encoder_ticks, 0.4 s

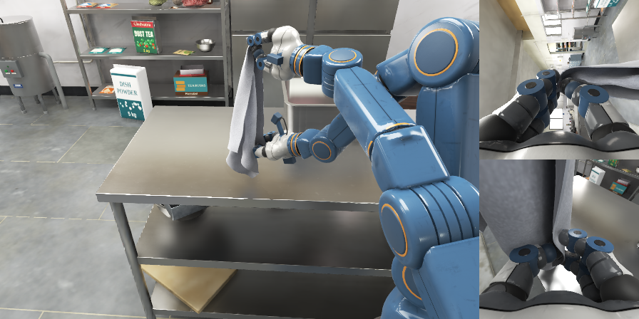R joints 32 -2 -27 134 150 34 -85, 322 -576 151, 71 -56 -42, -62 -79 0, 0, tips 0 -6 110, 17 8 113, -16 7 113. L joints -75 74 8 28 88 -33 -102, 331 -550 433, 70 -71 4, 3 -3 -100, 0, tips 0 13 117, 15 -8 120, -15 -10 120. Torso joints 97. Camera 316 199 635, 7 -82 -56, -100 -7 -2
2418,2026,1737,3573,3759,2432,1081,0,0,-6,110,17,8,113,-16,7,113,1198,2887,2136,2363,3045,1668,883,0,0,13,117,15,-8,120,-15,-10,120,97

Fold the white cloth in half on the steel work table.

2447,2092,1706,3452,3553,2455,1251,0,0,4,102,15,-2,106,-15,-1,107,1246,2885,2154,2362,3049,1739,854,0,0,-12,96,15,12,106,-15,13,105,97
